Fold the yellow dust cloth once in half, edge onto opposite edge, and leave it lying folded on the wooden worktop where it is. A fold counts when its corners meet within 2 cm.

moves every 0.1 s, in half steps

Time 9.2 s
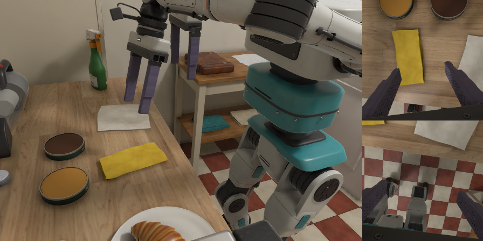C531 R509572439500600500466500594128e496524510 L479582397480595477447509585080e542516355

done
